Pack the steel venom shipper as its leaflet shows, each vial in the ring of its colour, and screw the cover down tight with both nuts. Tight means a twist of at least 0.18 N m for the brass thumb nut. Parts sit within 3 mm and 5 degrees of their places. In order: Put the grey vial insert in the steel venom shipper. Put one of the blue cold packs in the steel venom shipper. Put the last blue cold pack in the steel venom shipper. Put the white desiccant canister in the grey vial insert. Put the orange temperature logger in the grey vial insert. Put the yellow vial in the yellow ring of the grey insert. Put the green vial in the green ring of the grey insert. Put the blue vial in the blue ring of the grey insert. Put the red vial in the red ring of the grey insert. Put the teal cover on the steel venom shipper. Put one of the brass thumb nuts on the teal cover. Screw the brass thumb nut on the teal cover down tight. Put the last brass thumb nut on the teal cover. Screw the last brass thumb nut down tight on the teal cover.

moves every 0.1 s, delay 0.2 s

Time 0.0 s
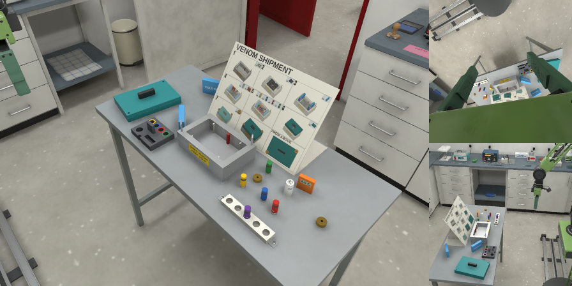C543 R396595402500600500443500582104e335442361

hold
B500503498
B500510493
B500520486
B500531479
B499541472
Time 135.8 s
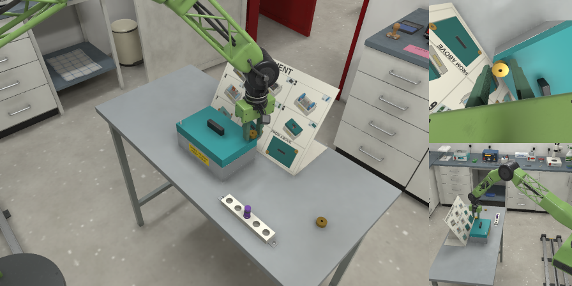C543 R528679448500600500421500438037e446537426

R500500500500459500500
R500500500500459500500
R500500500500463500500
R500500500500471500500
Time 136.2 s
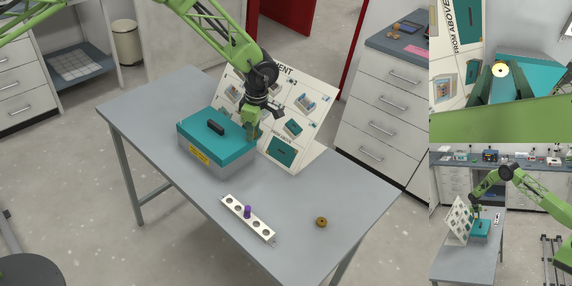C543 R528679448500600500471500404037e446537426

R500500500500481500500
R500500500500491500500
hold
hold
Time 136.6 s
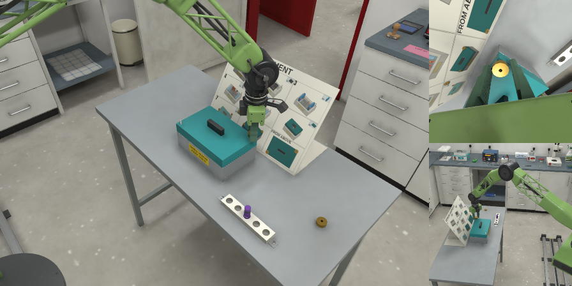C543 R528679448500600500501500400037e446537426

R500500500500502500463
R500500500500504500500
R500500500500509500500
R500500500500517500500
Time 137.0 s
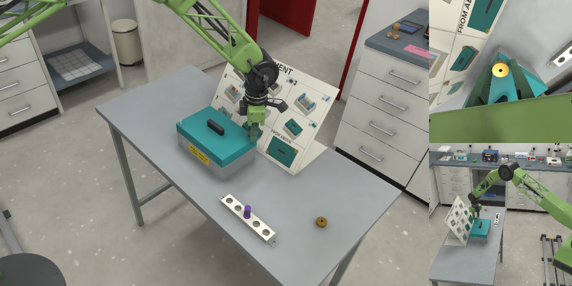C543 R528679448500600500500500400037e446537426

R500500500500528500500
R500500500500536500500
R500500500500540500500
R500500500500541500500
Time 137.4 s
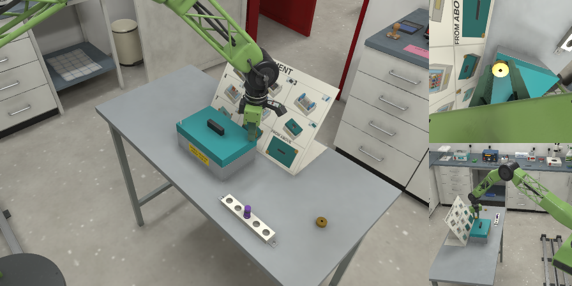C543 R528679448500600500462500408029e446537426

R500500500500541500500
R500500500500541500500
R500500500500541500500
R500500500500541500500
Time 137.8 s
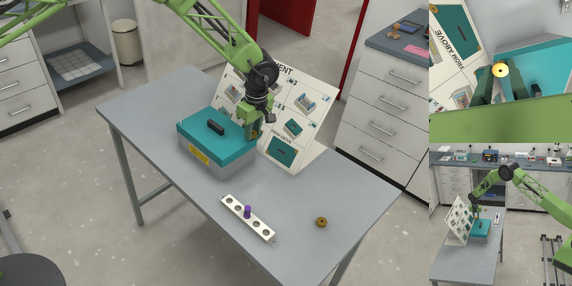C543 R528679448500600500416500446029e446537426

R500500500500541500500
R500500500500541500500
R500500500500541500500
R500500500500541499500
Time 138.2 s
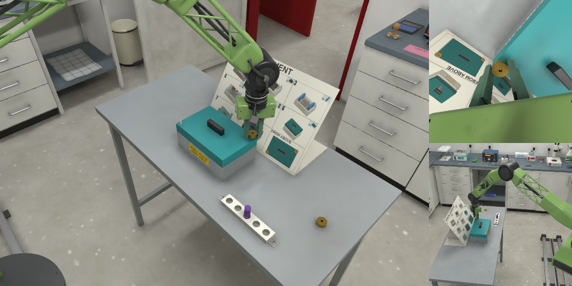C543 R528679448500600500400500497029e446537426

R500500500500541499500
R500500500500541500500
R500500500500541500500
R500500500500541500500
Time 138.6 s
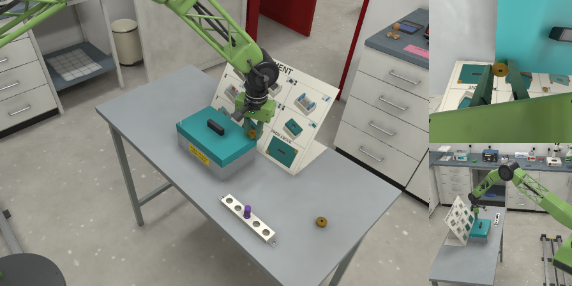C543 R528679448500600500421500561029e446537426

R500500500500541500500
R500500500500541500500
R500500500500541500500
R500500500500541500500
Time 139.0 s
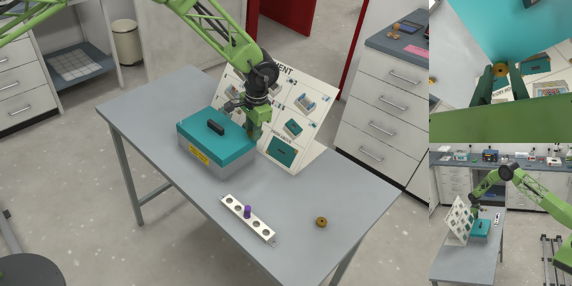C543 R528679448500600500470500595029e446537426

R500500500500541500500
R500499500500541500500
R500499500500541500500
R500499500500541500500
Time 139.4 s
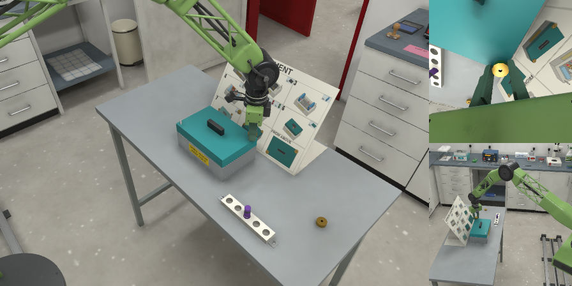C543 R528679448500600500531500595029e446537426

R500499500500541500500
R500499500500541500500
R500499500500541500500
R500499500500541500500
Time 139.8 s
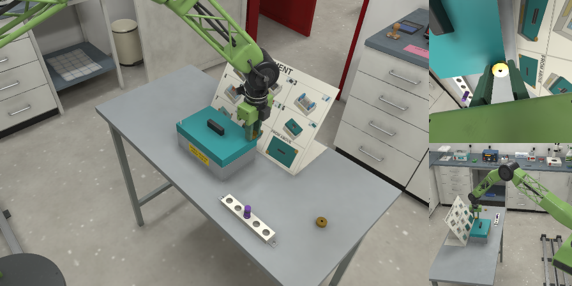C543 R528679448500600500575500566029e446537426

R500499500500541500500
R500499500500541500500
R500499500500541500500
R500499500500541500500
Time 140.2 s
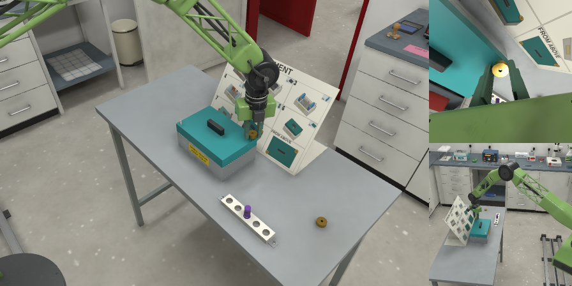C543 R528679448500600500599500511029e446537426

R500499500500541500500
R500499500500541500500
R500499500500541500500
R500499500500537500500
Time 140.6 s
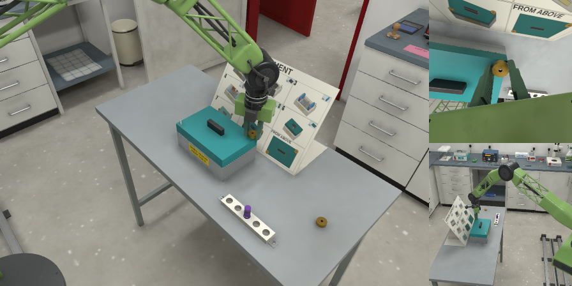C543 R528679448500600500588500452029e446537426

R500499500500529500500
R500499500500519500500
R500499500500509500500
hold
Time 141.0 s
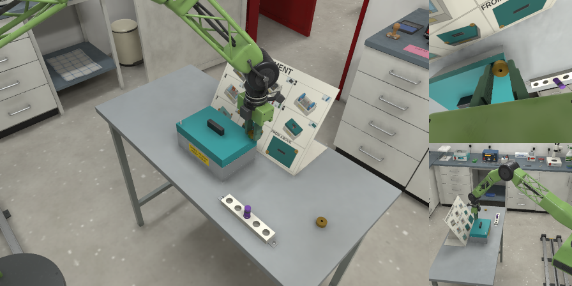C543 R528679448500600500555500417029e446537426

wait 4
R500498501
hold
hold
R500498500500499500515
R500499500500497500508
R500499500500490500500
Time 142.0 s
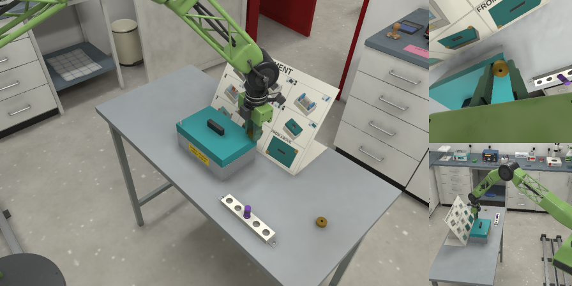C543 R528679448500600500551500414029e446537426

R500501500500482500500
R500501500500472500500
R499500500500464500500
R499500500500460500500
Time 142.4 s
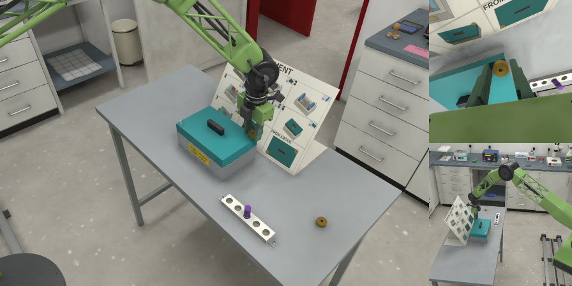C543 R528679448500600500563500423037e446537426

R500500500500459500500
R500500500500459500500
R500500500500459500500
R500500500500459500500
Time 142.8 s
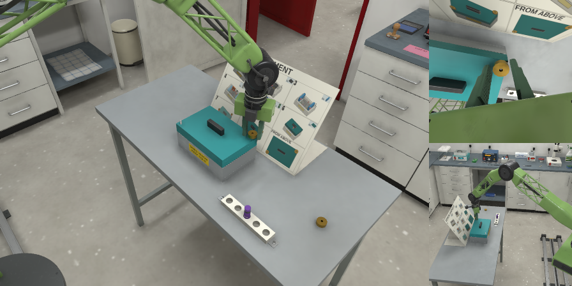C543 R528679448500600500597500476037e446537426

R500500500500460500500
R500500500500460500500
R500500500500459500500
R500500500500459500500
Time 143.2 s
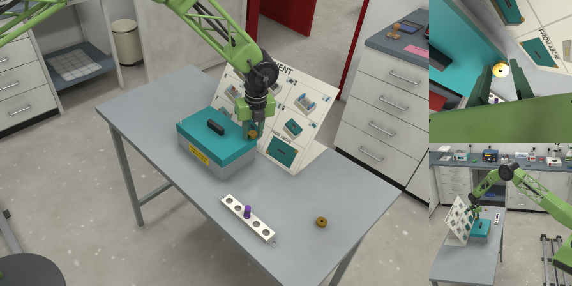C543 R528679448500600500596500529037e446537426

R500500500500459500500
R500500500500459500500
R500500500500459500500
R500500500500459500500
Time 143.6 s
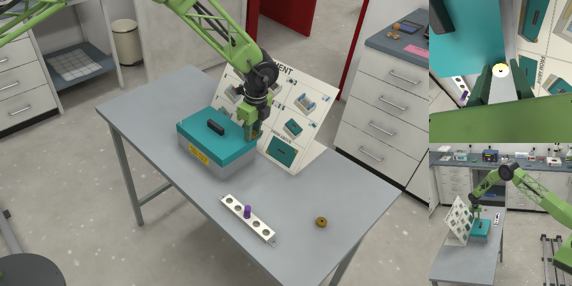C543 R528679448500600500556500583037e446537426

R500500500500459500500
R500500500500459500500
R500500500499459500500
R500500500499459500500
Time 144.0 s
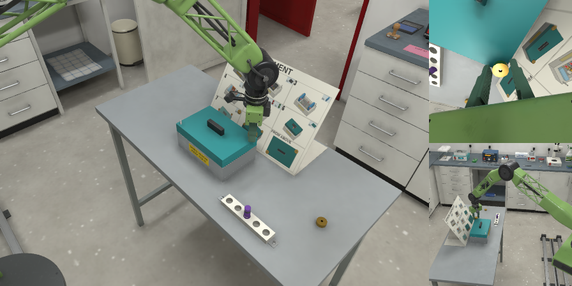C543 R528679448500600500506500600037e446537426

R500500501500459500500
R500500500500460500500
R500500500500460500500
R500500500500459500500
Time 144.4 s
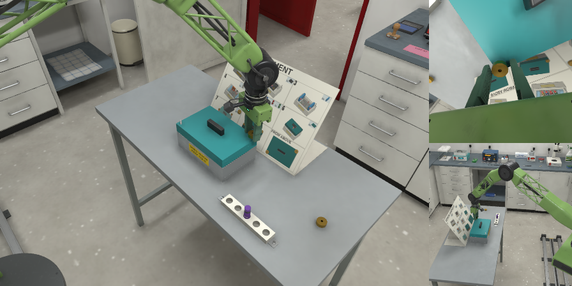C543 R528679448500600500447500585037e446537426

R500500500500459500500
R500499500500459500500
R500500500500459500500
R500500500500459500500
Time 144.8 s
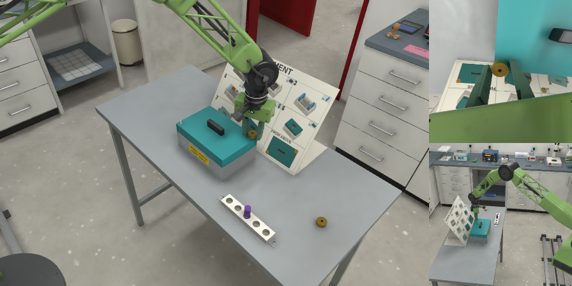C543 R528679448500600500405500533037e446537426

R500500500500459500500
R500500500500459500500
R500500500500459500500
R500500500500459500500
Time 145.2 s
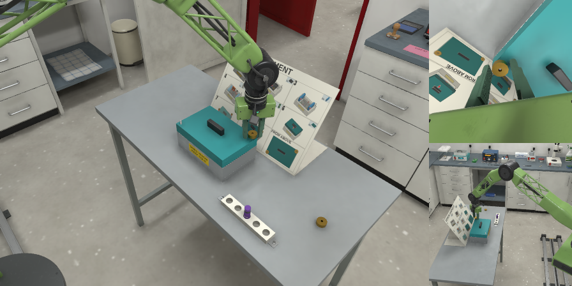C543 R528679448500600500402500480037e446537426

R500500500500459500500
R500500500500459500500
R500500500500460500500
R500500500500460500500
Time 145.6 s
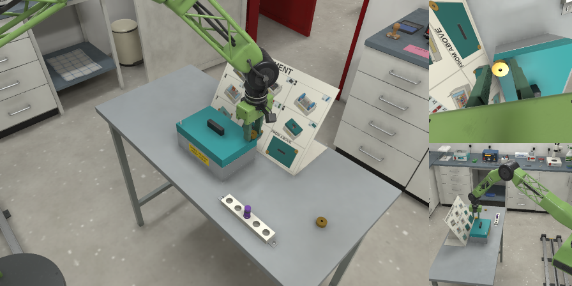C543 R528679448500600500432500427037e446537426

R500500500500462500500
R500500500500470500500
R500500500500481500500
R500500500500491500500
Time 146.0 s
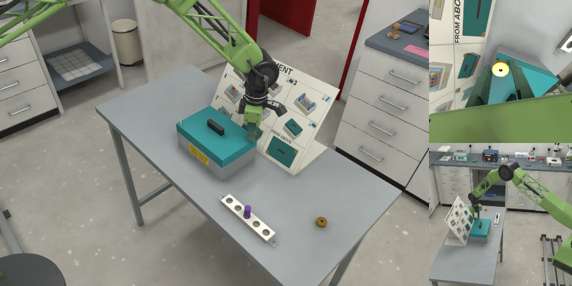C543 R528679448500600500484500401037e446537426

hold
hold
hold
hold
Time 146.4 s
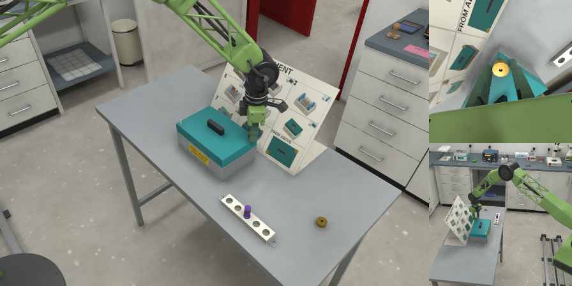C543 R528679448500600500502500400037e446537426

hold
R500501500
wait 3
R500500500500501500463
R500500500500504500500
R500500500500510500500
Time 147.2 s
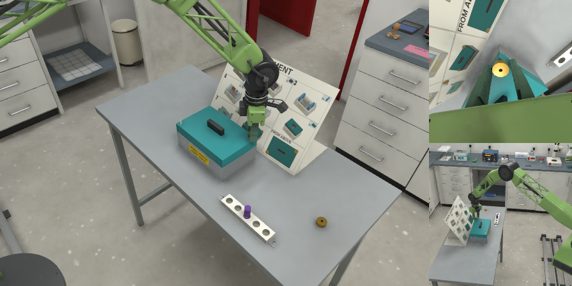C543 R528679448500600500501500400037e446537426

R500500500500517500500
R500500500500528500500
R500500500500537500500
R500500500500540500500
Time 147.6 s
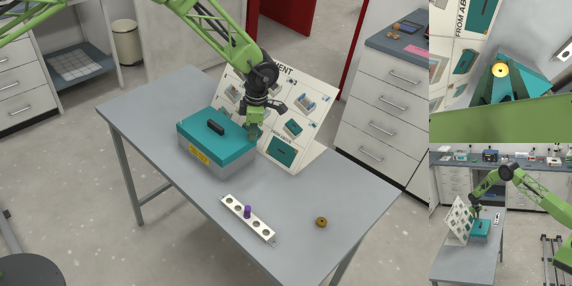C543 R528679448500600500487500401029e446537426

R500500500500540500500
R500500500500541500500
R500499500500541500500
R500499500500541500500
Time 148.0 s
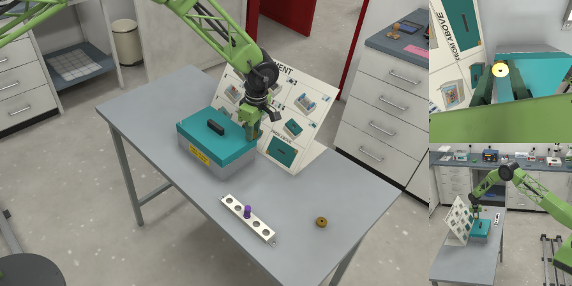C543 R528679448500600500436500423029e446537426

R500499500500541500500
R500499500500541500500
R499499500500541500500
R499499500500541500500
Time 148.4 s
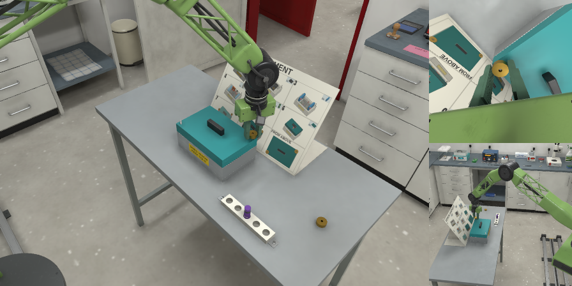C543 R528679448500600500403500474029e446537426

R499499500500541500500
R499499500500541500500
R499499500500541500500
R499499500500541500500
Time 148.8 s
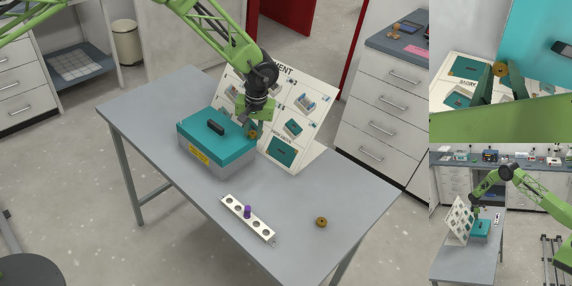C543 R528680448500600500406500535029e446537426

R499499500500541500500
R499499500500541500500
R499499500500541500500
R499499500500541500500
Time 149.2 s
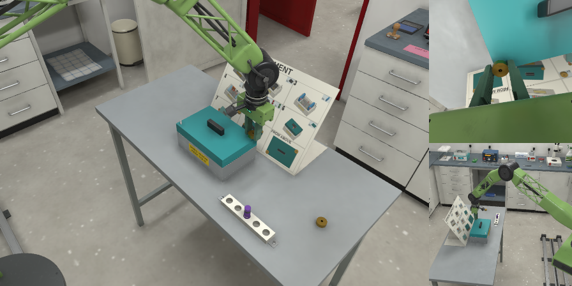C543 R528680448500600500449500586029e446537426

R499499500500541500500
R499499500500541500500
R499499501500541500500
R499499501500541500500
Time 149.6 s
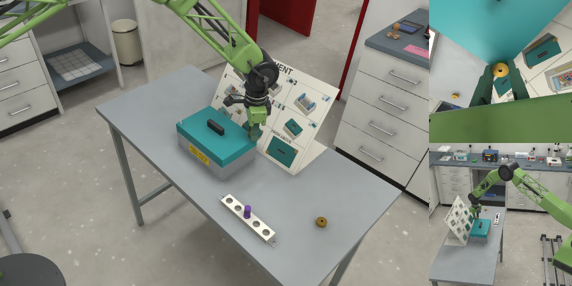C543 R528680448500600500500500600029e446537426

R499499501500541500500
R499499501500541500500
R499499501500541500500
R499499501500541500500
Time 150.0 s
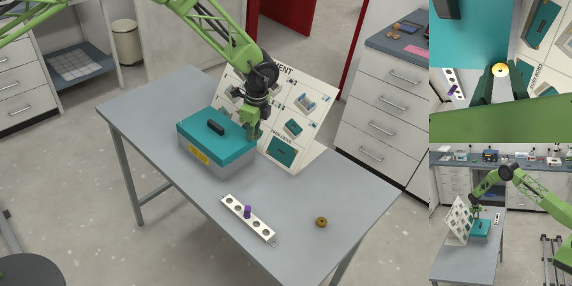C543 R528680448500600500564500577029e446538426

R499499501500541500500
R499499501500540500500
R499499501500540500500
R499499501500541500500
